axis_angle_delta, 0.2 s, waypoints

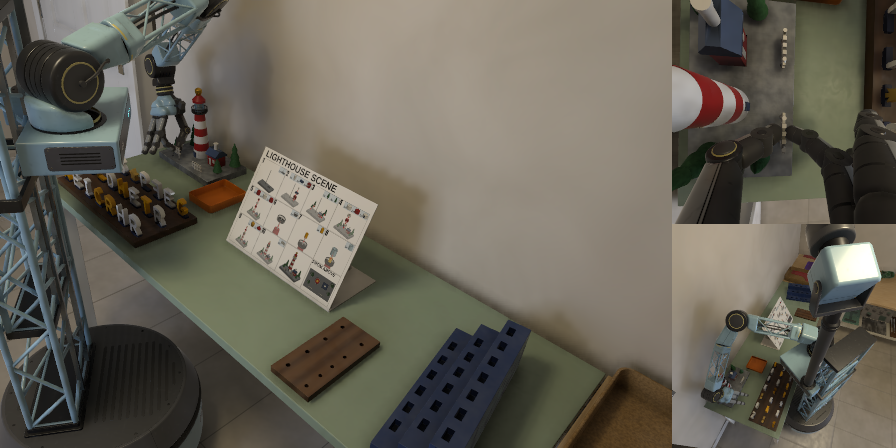R 272 586 74, 11 -33 -94, -85 -52 8, 1, tips 0 -14 175, 30 103 173, 0 11 178, -30 102 174. Base. Camera 331 -1312 951, 24 81 -54, 97 -24 8

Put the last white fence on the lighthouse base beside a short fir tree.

position: -0.1 0.1 -1.0; rotation: -0.60 0.80 0.00 0.5; gripper: 0.0; thumb: 0.0 0.6 -0.2; index: 0.0 0.5 -0.3; middle: 0.0 -1.1 -0.4; ring: 0.0 0.6 -0.4
base: 0.0 0.0 0.0
